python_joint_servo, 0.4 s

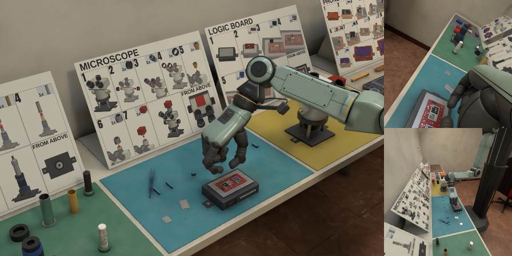R joints -13 6 91 35 -85 -61, 482 223 64, -10 2 -99, 23 97 -1, 7, tips 22 38 128, 24 75 131, 8 52 90, -13 48 80. Torso joints 755. Camera -153 936 790, 62 -58 -53, -68 -74 1
arm.servo_j([-0.224, 0.113, 1.580, 0.612, -1.480, -1.065])
arm.gripper.move(0.007)
arm.move_thumb(0.022, 0.038, 0.128)
arm.move_index(0.024, 0.075, 0.131)
arm.move_middle(0.008, 0.052, 0.090)
arm.move_ring(-0.013, 0.048, 0.080)
torso.move(0.755)

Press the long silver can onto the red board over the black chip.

arm.servo_j([-0.416, 0.176, 1.451, 0.503, -1.200, -0.738])
arm.gripper.move(0.008)
arm.move_thumb(0.022, 0.037, 0.128)
arm.move_index(0.023, 0.076, 0.131)
